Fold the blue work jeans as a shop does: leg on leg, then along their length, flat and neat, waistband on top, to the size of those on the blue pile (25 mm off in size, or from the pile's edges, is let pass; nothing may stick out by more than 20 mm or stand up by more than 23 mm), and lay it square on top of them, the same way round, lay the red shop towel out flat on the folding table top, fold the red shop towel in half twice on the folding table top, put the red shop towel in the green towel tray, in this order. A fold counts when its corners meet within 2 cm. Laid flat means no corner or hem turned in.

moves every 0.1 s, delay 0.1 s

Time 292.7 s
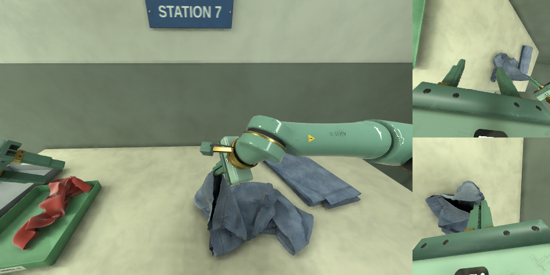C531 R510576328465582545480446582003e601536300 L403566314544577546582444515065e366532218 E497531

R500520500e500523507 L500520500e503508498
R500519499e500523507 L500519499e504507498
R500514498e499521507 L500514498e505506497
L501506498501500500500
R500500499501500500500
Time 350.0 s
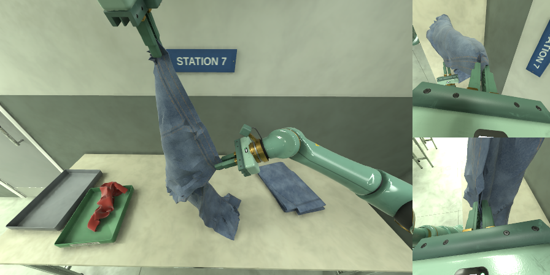C536 R513586330419557514504481598006e615570283 L475506344511586550519449584006e412497287 E500537

R517475502505504493500 L491486498504498500500
R517474502505504493500 L490488499504498500500
R516473502506504493500 L489489499503498500500
R517472502506504492500 L489489499503498500500
R517470502505503492500 L489490499504498499500
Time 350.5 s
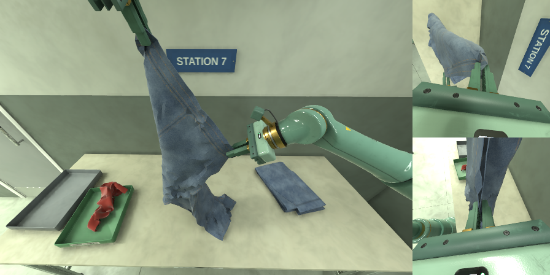C536 R521572332429565526508471595006e620559284 L469501344510583555516445582006e410495284 E500537

R518469503505504492500 L489490499504498499500
R517469503506504492500 L489490499504498500500
R517468503506504492500 L490491499504498500490
R518467503506504492490 L490492499504498500500
R517467503506505492500 L491492499504498500500
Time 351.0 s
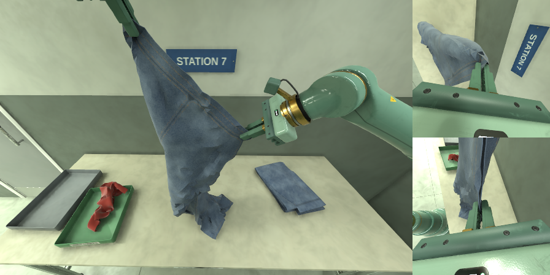C536 R531555334441571538510459591004e622546284 L464497344509579560512439578004e406495282 E500537

R515467503506505492500 L492493499503498500500
R515466503506504491500 L492493498503498500500
R514466504505504491500 L492494498504498500500
R514465504505505492500 L493494498504498500500
R514465502506505492500 L494494498504498500500
